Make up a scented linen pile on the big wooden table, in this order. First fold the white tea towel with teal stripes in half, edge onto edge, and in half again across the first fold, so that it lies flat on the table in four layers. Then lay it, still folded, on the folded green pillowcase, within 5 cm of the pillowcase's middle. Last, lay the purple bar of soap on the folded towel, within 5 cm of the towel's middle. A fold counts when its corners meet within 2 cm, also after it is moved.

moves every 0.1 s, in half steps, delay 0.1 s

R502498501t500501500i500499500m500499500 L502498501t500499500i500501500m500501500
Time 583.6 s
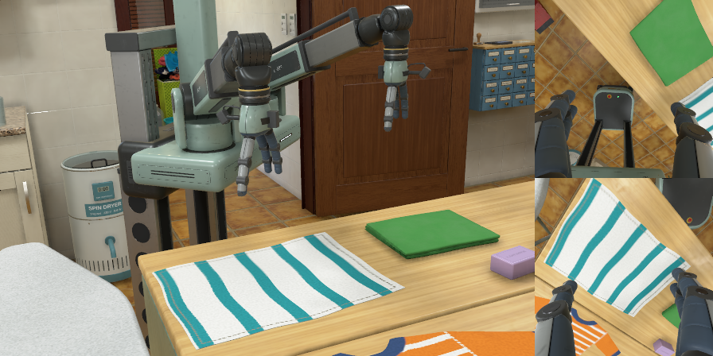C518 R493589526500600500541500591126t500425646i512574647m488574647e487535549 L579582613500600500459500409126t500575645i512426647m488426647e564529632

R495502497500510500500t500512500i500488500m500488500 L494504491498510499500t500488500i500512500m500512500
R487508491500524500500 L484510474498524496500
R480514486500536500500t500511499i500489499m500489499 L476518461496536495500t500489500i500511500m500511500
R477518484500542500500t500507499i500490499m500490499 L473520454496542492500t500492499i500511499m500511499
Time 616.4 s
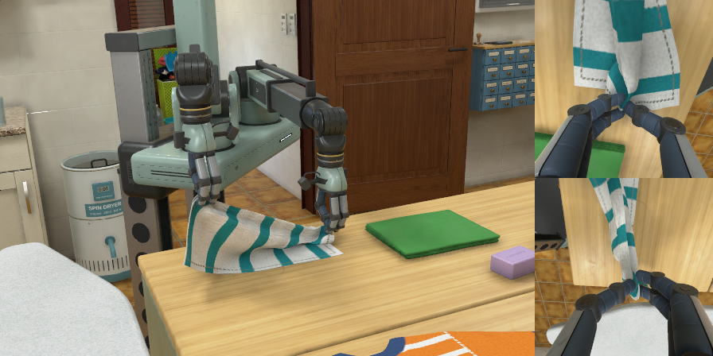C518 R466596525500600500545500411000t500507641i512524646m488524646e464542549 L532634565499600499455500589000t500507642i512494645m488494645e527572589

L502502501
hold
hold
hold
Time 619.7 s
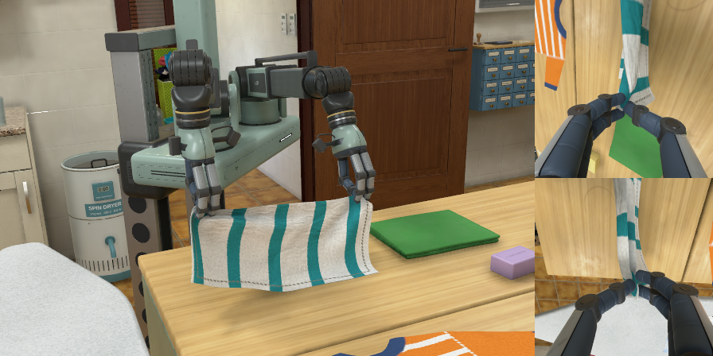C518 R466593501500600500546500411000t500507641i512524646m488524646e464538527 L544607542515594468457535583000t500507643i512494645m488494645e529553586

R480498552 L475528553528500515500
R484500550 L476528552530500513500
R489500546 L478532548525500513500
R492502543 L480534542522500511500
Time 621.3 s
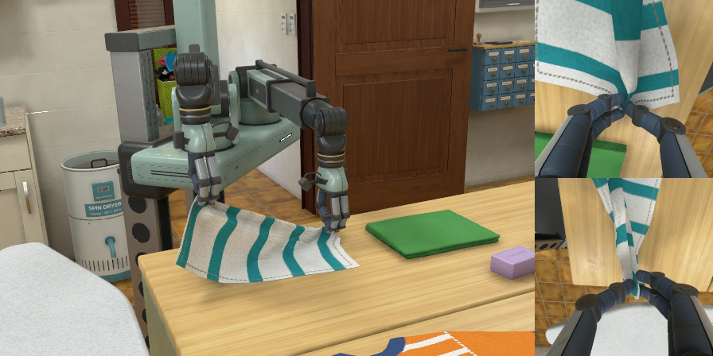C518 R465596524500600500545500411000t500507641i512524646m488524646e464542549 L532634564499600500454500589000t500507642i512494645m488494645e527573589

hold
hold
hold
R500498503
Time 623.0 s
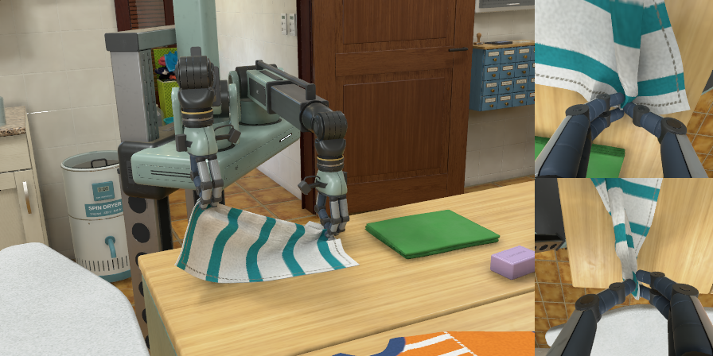C518 R466598525500600500545500411000t500507641i512524646m488524646e464543549 L532635565499600500454500589011t500515643i512486646m488487645e527573589

R502510501 Lt500523502i500477501m500476501
R500512503 Li500488500m500488500
R500512503 Lt500503500
R500512503
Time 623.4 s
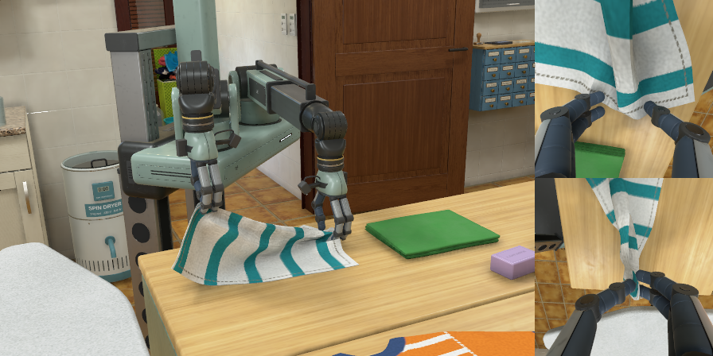C518 R466601525500600500545500411000t500507641i512524646m488524646e464546549 L532634565499600500455500589056t500537645i512465647m488465646e527573589

R502510501 L502496501
R502510501
R502510501 L502496501
L501492498
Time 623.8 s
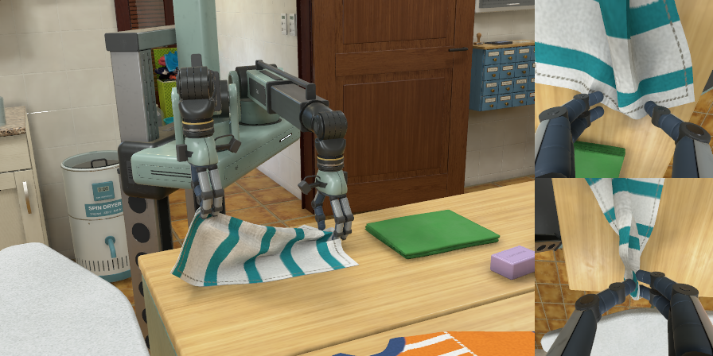C518 R466603525500600500545500411000t500507641i512524646m488524646e464547549 L532634565499600500455500589056t500537645i512464646m488464646e527573589

L502486497
L503484495
L503482495
L506484495
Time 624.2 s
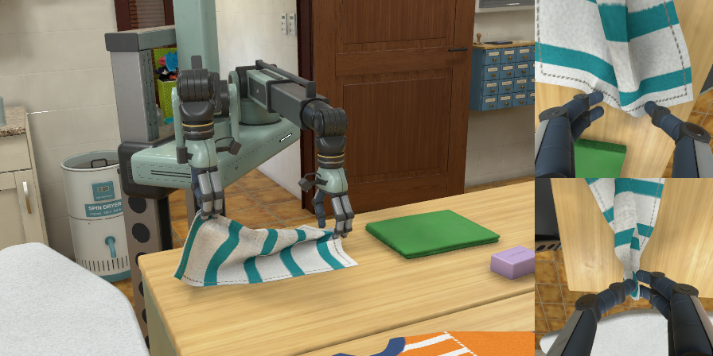C518 R466604525500600500545500411000t500507641i512524646m488524646e464548549 L533632564499600500455500589056t500537645i512464646m488464646e527571588

L506484495
L506484495
L505484493
L502488497
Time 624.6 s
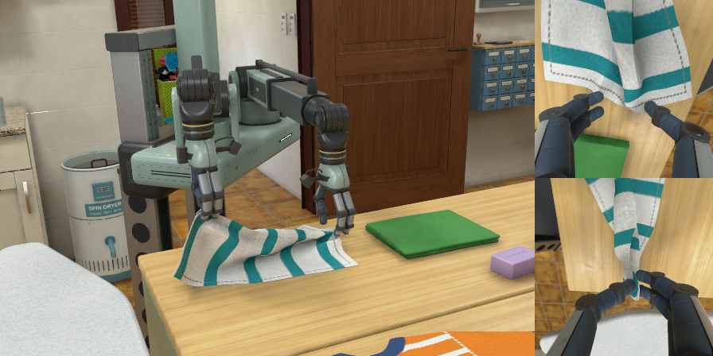C518 R466604525500600500545500411000t500507641i512524646m488524646e464548549 L534629562499600500455500589056t500537645i512464646m488464646e528568587

hold
L502496501
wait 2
L486500500500504500500
L470502498498508499500
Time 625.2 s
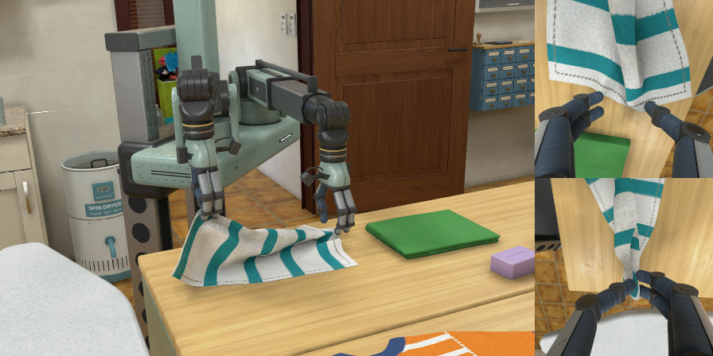C518 R466604525500600500545500411000t500507641i512524646m488524646e464548549 L533629562499600500455500589056t500537645i512464646m488464646e528568587

L458506497498510499500
R500498503 L460508498500510497500
L468516500
L478522499498504499500
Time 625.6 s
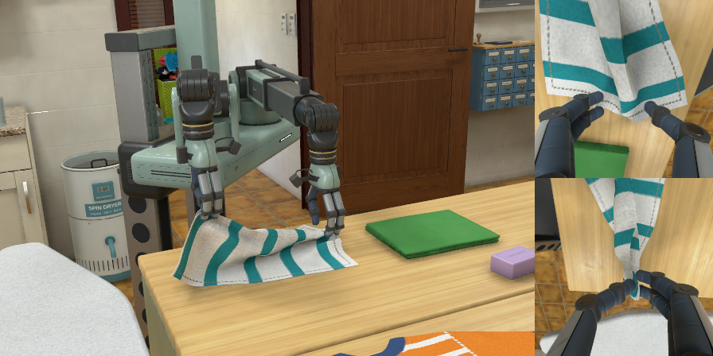C518 R466604525500600500545500411000t500507641i512524646m488524646e464548549 L526631561500600499460501592056t500537645i512464646m488464646e521569586

L490526500
R503498502 L499526502
L502524501
L502520501
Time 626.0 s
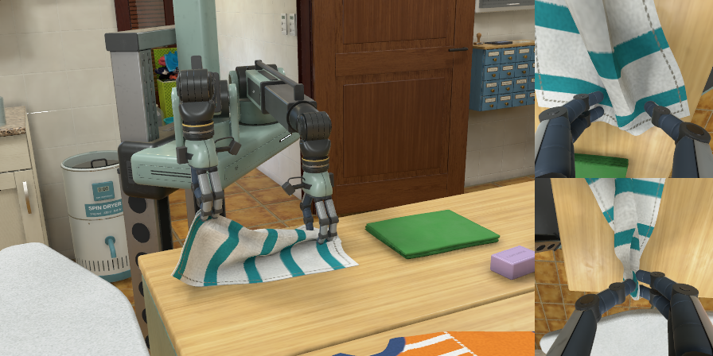C518 R466604525500600500545500411000t500507641i512524646m488524646e464548549 L525635561501600499461501592056t500537645i512464646m488464646e520574587

L502514501
hold
hold
hold
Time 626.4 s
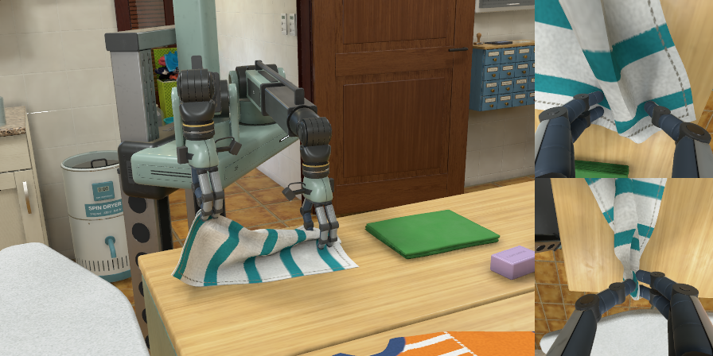C518 R466604525500600500545500411000t500507641i512524646m488524646e464548549 L525637561500600499461501592056t500537645i512464646m488464646e520575586

Lt500513500i500487500m500486500
Lt500528499i500472499m500471499
Lt500531498i500469498m500468498
Lt500526497i500474497m500473497
L500502503t500516497i500493499m500487498
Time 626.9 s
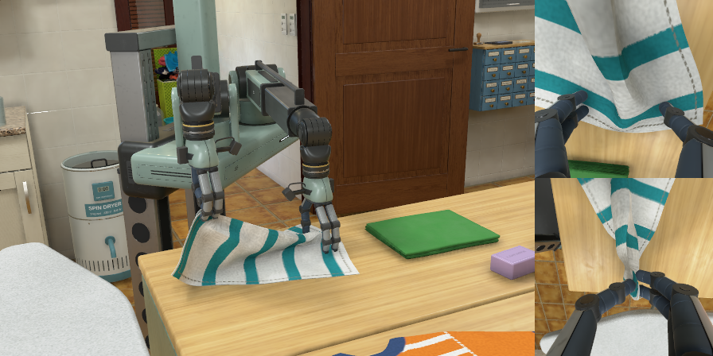C518 R466604525500600500545500411000t500507641i512524646m488524646e464548549 L525637561500600499461501592119t500568644i512433645m488432645e520575586

Li500504501m500503501
Lt500503499i500509502m500510502
Lt500492502i500504502m500506502
Lt500477504i500509502m500508503
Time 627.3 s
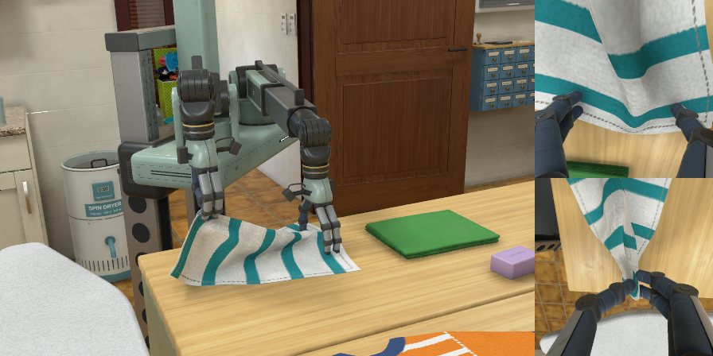C518 R466604525500600500545500411000t500507641i512524646m488524646e464548549 L525637561501600499461502592118t500572643i512437646m488437646e520575587

Lt500468503i500515502m500514503
Lt500464501i500521502m500520503
hold
Lm500513501
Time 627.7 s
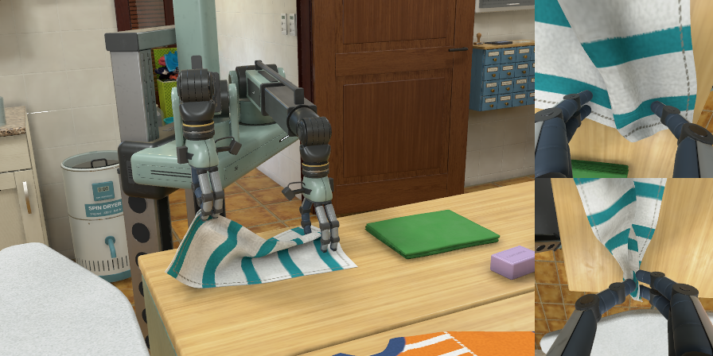C518 R466604525500600500545500411000t500507641i512524646m488524646e464548549 L525637561501600498461502592065t500534646i512454649m488450649e520575587

Lt500498500i500504500m500506500
Lt500505500i500500499m500502499
Lt500507500i500498499
Lt500498499i500507498m500509498
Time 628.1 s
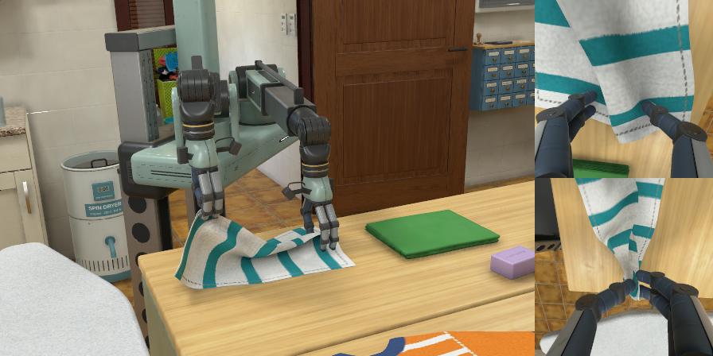C518 R466604525500600500545500411000t500507641i512524646m488524646e464548549 L525637561501600498461502592066t500536646i512455648m488451648e519575587

Lt500498499i500506498m500508498
Lt500499500i500504499m500506499
Lt500498500i500503500m500504500
hold
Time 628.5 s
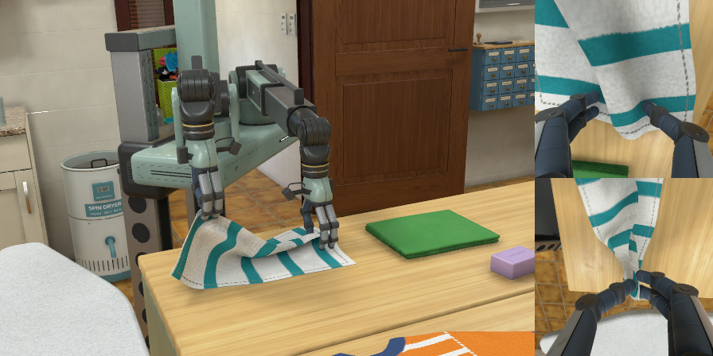C518 R466604525500600500545500411000t500507641i512524646m488524646e464548549 L524637561501600498461502592059t500534645i512460646m488458646e520575587

Lt500499500
hold
hold
hold
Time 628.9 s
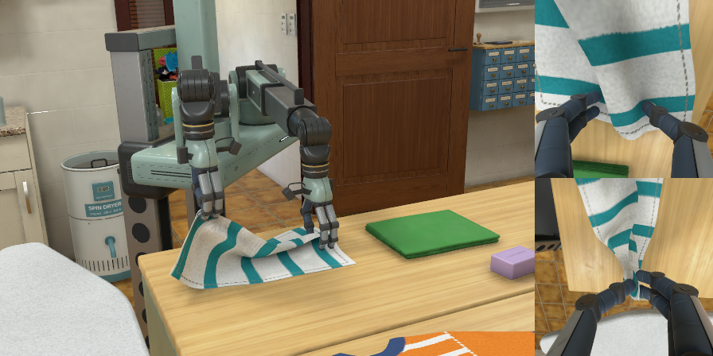C518 R466604525500600500545500411000t500507641i512524646m488524646e464548549 L525637561501600498461502592057t500533645i512460647m488458647e520575587

hold
hold
L498496506487500494500t500501500
L495490511474500489500t500503500i500499500m500501500
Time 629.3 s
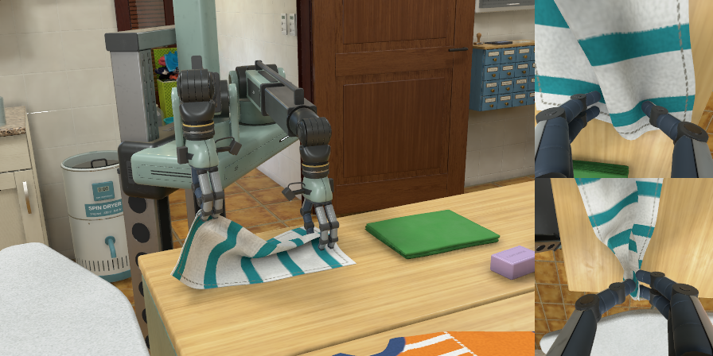C518 R466604525500600500545500411000t500507641i512524646m488524646e464548549 L524637561503600494461506592056t500533645i512461647m488459647e519575588

L491486516468500487500t500508501i500497500m500499500
L489486519472500488500t500510501i500496500m500498500
L489490522481500492500t500510500
L490494525t500508500
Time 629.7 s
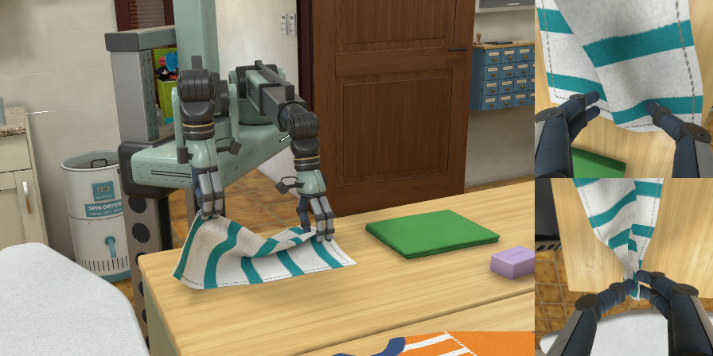C518 R466604525500600500545500411000t500507641i512524646m488524646e464548549 L523635564509597480462522590066t500541646i512458647m488458647e513574601

L489498526494500498500t500506500m500499500
L488498528
L487498530497500498500t500504500
L487500530497500498500
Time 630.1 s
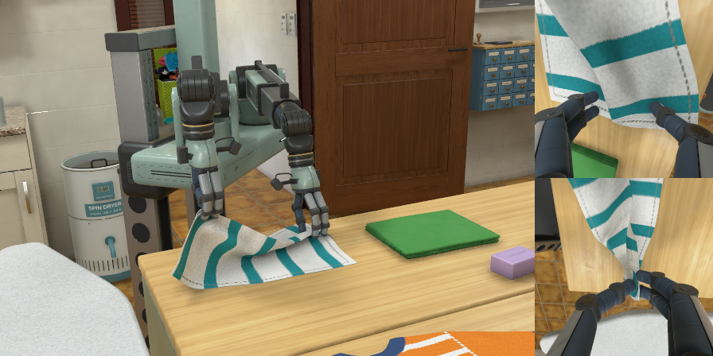C518 R466604525500600500545500411000t500507641i512524646m488524646e464548549 L521634568510597477462525589070t500545645i512457647m488458647e511574607

L488500528t500503500
L489498526497500500500
L492486519500500500500
L496472509503500502500t500502500
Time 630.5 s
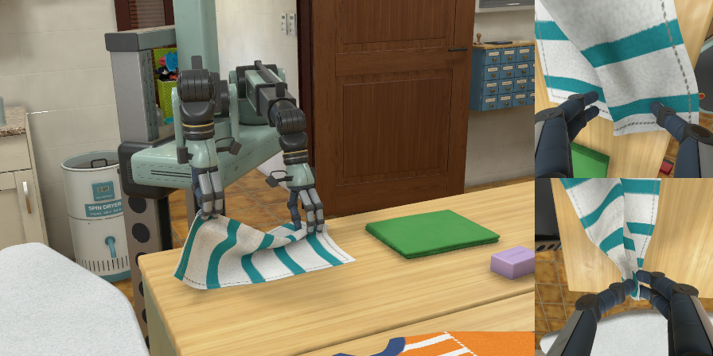C518 R466604525500600500545500411000t500507641i512524646m488524646e464548549 L518634573510596476462526589072t500546645i512457647m488458647e509574612

L505466493513500506500t500499500
L511468484522500511500t500497500
L518476471530500513500
L519482467534500514500
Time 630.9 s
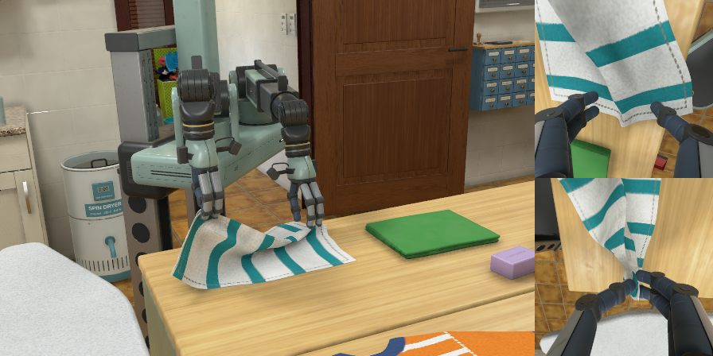C518 R466604525500600500545500411000t500507641i512524646m488524646e464548549 L519628570505599487461514591071t500545645i512457647m488457647e512568603

L516488474526500511500
hold
L503498500
hold
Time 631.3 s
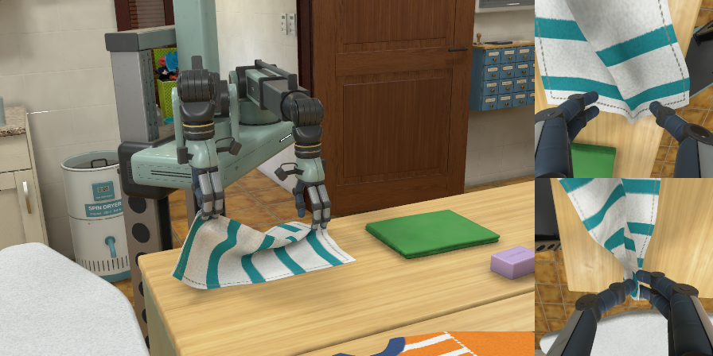C518 R466604525500600500545500411000t500507641i512524646m488524646e464548549 L521627567501600499461502592070t500544645i512457647m488457647e516567593

hold
hold
hold
hold
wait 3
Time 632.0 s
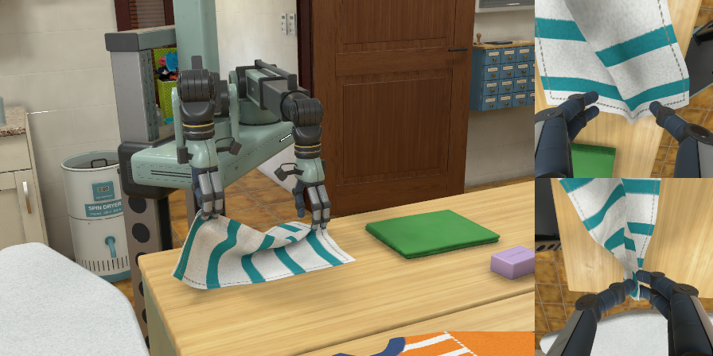C518 R466604525500600500545500411000t500507641i512524646m488524646e464548549 L521627567501600499461502592070t500544645i512457647m488457647e516567593

L507504497500510500500t500495500i500505500m500505500
L513512495500522500500
L517518493500528500500t500495500i500505500m500505500
L517520493500528500500t500495500i500505500m500505500
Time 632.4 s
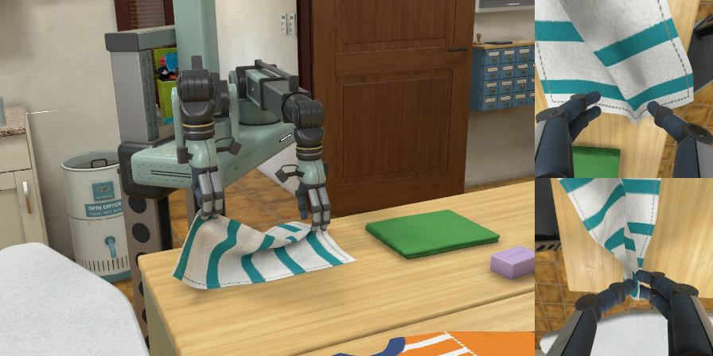C518 R466604525500600500545500411000t500507641i512524646m488524646e464548549 L523630566501600499473502596061t500540645i512462647m488462647e518568592

L513520495500520500500i500503500m500503500
L508522499t500489498i500509499m500509499
L504524501t500496500i500503500m500503500
L502524501t500501500i500500501m500499500
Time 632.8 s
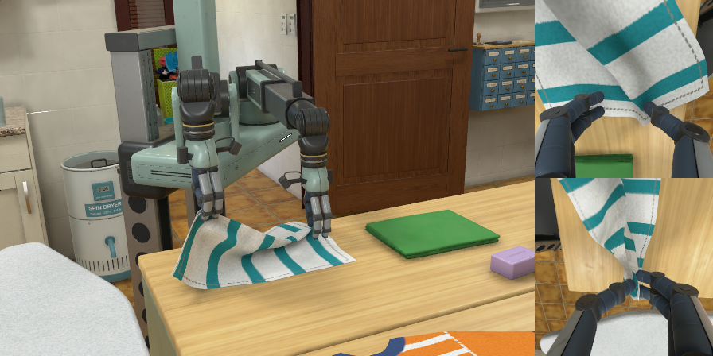C518 R466604525500600500545500411000t500507641i512524646m488524646e464548549 L524634565501600499479501598047t500532645i512468646m488468646e519572591

L502520501i500497500m500497500
L502518501i500498500
L500512503m500499500
hold
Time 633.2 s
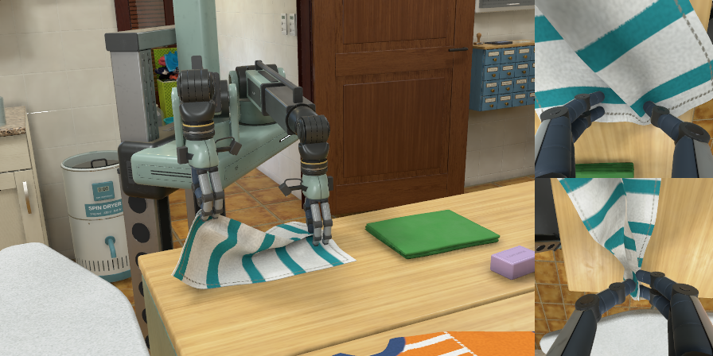C518 R466604525500600500545500411000t500507641i512524646m488524646e464548549 L524637565501600499479501598053t500536645i512465647m488465646e519575591

Lt500501501
hold
Lt500502501
L502504501
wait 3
Lt500496500i500505500m500505500
hold
Lt500495500
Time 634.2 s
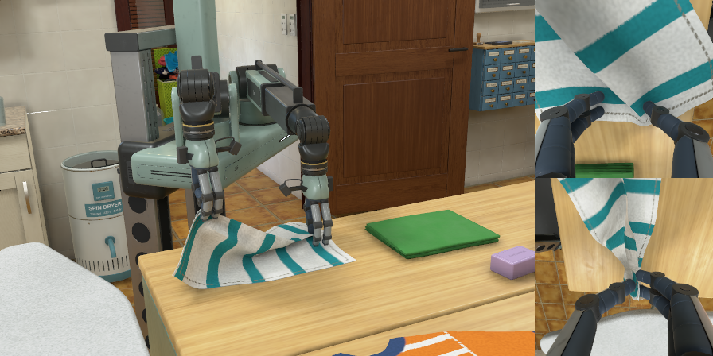C518 R466604525500600500545500411000t500507641i512524646m488524646e464548549 L524637565501600499479501598050t500534645i512468647m488467646e519575591

Lt500495500i500505500m500505500
Li500505500m500505500
Lt500495500i500505500m500505500
Lt500495500i500505500m500505500
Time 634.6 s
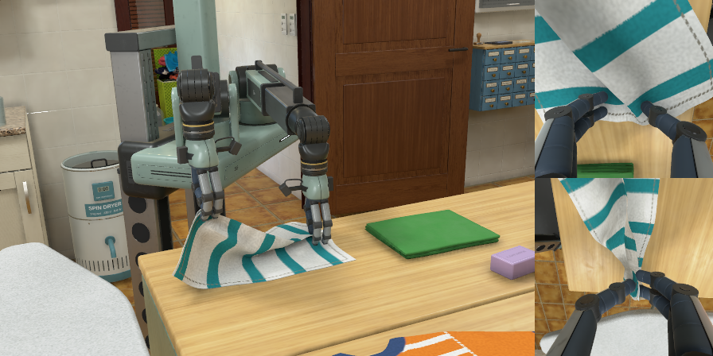C518 R466604525500600500545500411000t500507641i512524646m488524646e464548549 L524637565501600499479501598043t500531645i512472647m488471647e519575591

Li500505500m500505500
Lt500495500i500505500m500505500
Lt500495500i500505500m500505500
Li500505500m500505500
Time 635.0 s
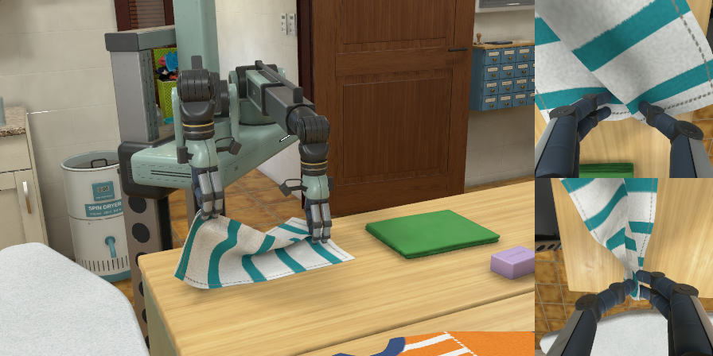C518 R466604525500600500545500411000t500507641i512524646m488524646e464548549 L524637565501600499479501598034t500527645i512477647m488477646e519575591

Lt500495500i500505500m500505500
Li500505500m500505500
Lt500495500i500506500m500505500
Lt500495500i500506500m500505500
